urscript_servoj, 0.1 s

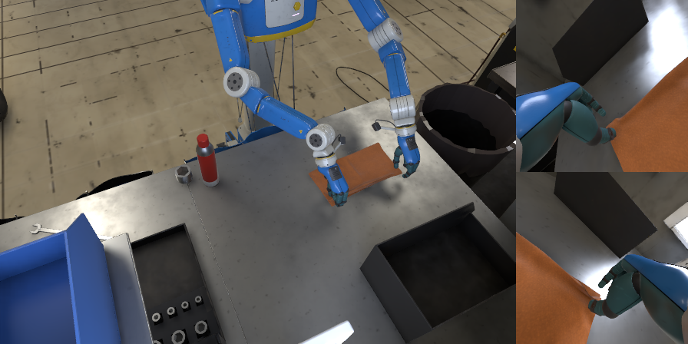R joints 48 17 -34 55 16 -53 38, 757 -118 21, 9 0 -100, 100 -2 9, 17, tips 15 25 124, 15 69 125, 7 43 74. L joints 51 24 -43 55 29 -52 36, 757 146 27, 5 0 -100, -100 2 -5, 17, tips 15 -24 124, 15 -69 125, 7 -43 74. Torso joints 722. Base. Camera 1188 -585 999, -53 24 -82, 41 91 -1
servoj([0.8457, 0.3052, -0.6017, 0.9545, 0.2858, -0.9266, 0.6565]) # right
rq_move(211) # right
set_thumb([0.015, 0.025, 0.124]) # right
set_index([0.015, 0.069, 0.125]) # right
set_middle([0.007, 0.043, 0.074]) # right
servoj([0.8979, 0.4235, -0.7455, 0.9594, 0.4999, -0.9020, 0.6358]) # left
rq_move(209) # left
set_thumb([0.015, -0.024, 0.124]) # left
set_index([0.015, -0.069, 0.125]) # left
set_middle([0.007, -0.043, 0.074]) # left
set_torso([0.722])
set_base([0.000, 0.000, 0.0000])

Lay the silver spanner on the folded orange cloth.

servoj([0.8312, 0.3077, -0.6048, 0.9538, 0.2251, -0.8668, 0.6971]) # right
servoj([0.8949, 0.4504, -0.7345, 1.0183, 0.5092, -0.9390, 0.6356]) # left
rq_move(210) # left
set_middle([0.006, -0.043, 0.074]) # left
set_base([0.000, 0.000, 0.0001])
